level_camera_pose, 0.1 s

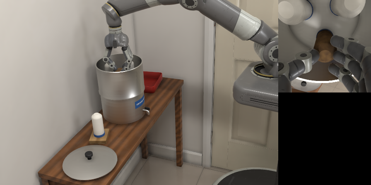R -144 686 1568, 0 100 0, 100 0 -7, 25, tips 0 -22 174, 30 19 178, 0 26 178, -30 19 178. Base. Camera 1640, -3 47 88, 100 7 0
R464671642500600500600500493025t500500500i500500500m500500500r500500500 B500500500

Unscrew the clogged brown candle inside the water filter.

R464675642501600499596500529009t500502500m500493500
